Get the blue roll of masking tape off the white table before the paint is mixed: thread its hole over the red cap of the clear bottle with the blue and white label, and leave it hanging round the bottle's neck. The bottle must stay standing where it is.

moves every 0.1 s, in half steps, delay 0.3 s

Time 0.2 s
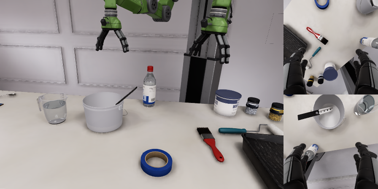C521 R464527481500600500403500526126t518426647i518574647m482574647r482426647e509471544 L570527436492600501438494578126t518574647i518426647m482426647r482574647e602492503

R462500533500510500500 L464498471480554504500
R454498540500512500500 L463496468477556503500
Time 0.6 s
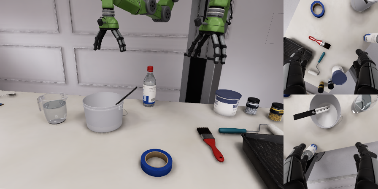C521 R459527484500600500405500530126t518426647i518574647m482574647r482426647e507472545 L565527431489599494460501592126t518574647i518426647m482426647r482574647e601494501

R447498554500514500500 L463496468474558500500
R447498556500514500500 L463496468473556498500
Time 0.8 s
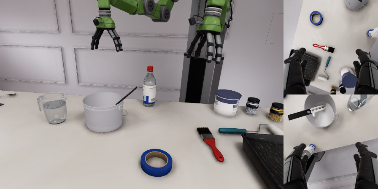C521 R454527489500600500406500535126t518426647i518574647m482574647r482426647e505472547 L561527427487598489479508598126t518574647i518426647m482426647r482574647e599497498

R451500555500514500500 L465498467472556496500
R455498553501514502500 L463498468471556492500
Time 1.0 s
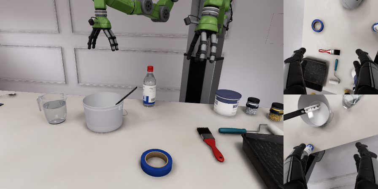C521 R448527494500600500408501539126t518426647i518574647m482574647r482426647e502472549 L556527423484597483500517599126t518574647i518426647m482426647r482574647e598500496

R461498548501512502500 L463498468470554491500
R466498544500512500500 L465498467470554491500
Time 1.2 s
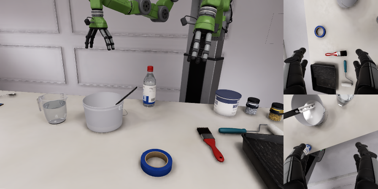C521 R443527500501600500410501544126t518426647i518574647m482574647r482426647e499472552 L552527419481596478520526594126t518574647i518426647m482426647r482574647e596503494

R476500536500508500500 L465500467471554488500
R486498523500506500500 L464500465472552485500
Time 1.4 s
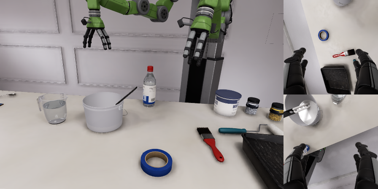C521 R438527505500600500413500548126t518426647i518574647m482574647r482426647e497472554 L548527416479594472539534585126t518574647i518426647m482426647r482574647e594506492

R493498514 L463500463474552485500
L461502464479554480500
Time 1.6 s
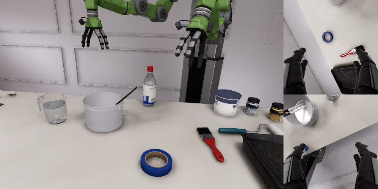C521 R434527509501600499415501552126t518426647i518574647m482574647r482426647e495472557 L544527412476591467556541572126t518574647i518426647m482426647r482574647e593508491

L461502464480556478500
L461502464482556477500
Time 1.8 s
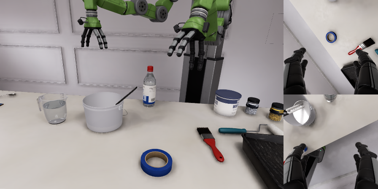C521 R433527511500600499415501553126t518426647i518574647m482574647r482426647e495472558 L540527408475589463571543556126t518574647i518426647m482426647r482574647e591509489

L463504463484554476500
L461506464484554476500
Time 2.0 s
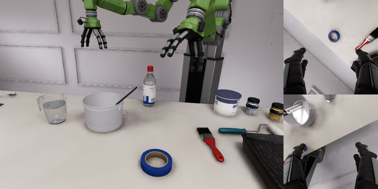C521 R433527511500600499415501553126t518426647i518574647m482574647r482426647e494472558 L536527404474589462584541537126t518574647i518426647m482426647r482574647e589508486

L461508464482554477500
L461508464482554477500
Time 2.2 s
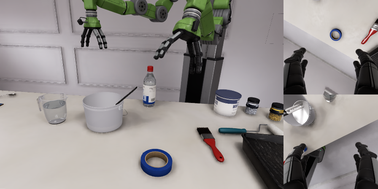C521 R433527511500600500415501553126t518426647i518574647m482574647r482426647e494472558 L532528399474589462592535517126t518574647i518426647m482426647r482574647e586507483

L464512465484556476500
L466516464484554476500
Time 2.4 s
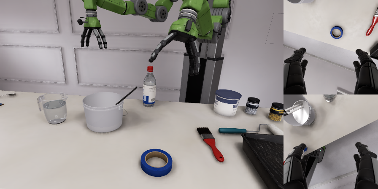C521 R433527511500600500415501553126t518426647i518574647m482574647r482426647e494472558 L526529394474588461596525491126t518574647i518426647m482426647r482574647e582504478

L467524466485548480500
L468532470487538484500
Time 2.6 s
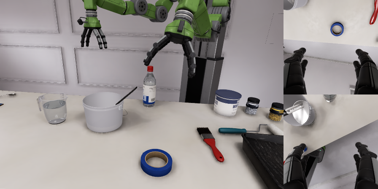C521 R433527511500600500415501553126t518426647i518574647m482574647r482426647e494472558 L523529391474588461595518476126t518574647i518426647m482426647r482574647e580503476

L476536478492526490500
L486532486496512495500
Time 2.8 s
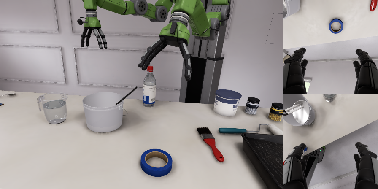C521 R433527511500600500415501553126t518426647i518574647m482574647r482426647e494472558 L519532387474589462590508457126t518574647i518426647m482426647r482574647e578501473

L496520495
hold
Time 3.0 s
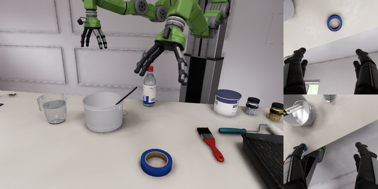C521 R433527511500600500415501553126t518426647i518574647m482574647r482426647e494472558 L516535384474589462584501446126t518574647i518426647m482426647r482574647e575499470

hold
hold
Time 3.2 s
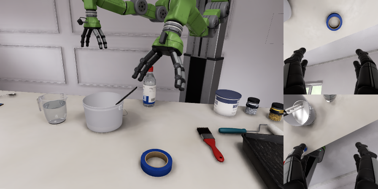C521 R433527511500600500415501553126t518426647i518574647m482574647r482426647e494472558 L514539382474589462582500443126t518574647i518426647m482426647r482574647e574498469

hold
hold
